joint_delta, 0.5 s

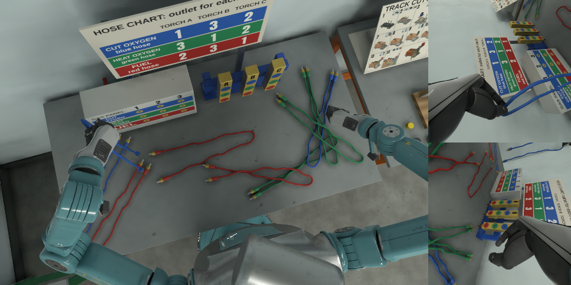R joints 7 130 -24 126 28 4 32, 450 -396 253, 57 -30 -77, 46 89 0, 9, tips 15 29 124, 15 63 125, 6 44 74. L joints 107 50 -42 102 71 -99 -30, 503 313 540, 62 44 -66, -58 82 0, 0, tips 13 -39 125, 17 -51 125, 6 -45 63. Torso joints 348. Base. Camera 264 85 1274, 18 -5 -98, -26 -96 0

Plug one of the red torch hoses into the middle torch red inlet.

R502503499500501502501501t500500500i500501500m500500500 L452557451412399575474500t506467484i507532482m500500500 T499 B500500500
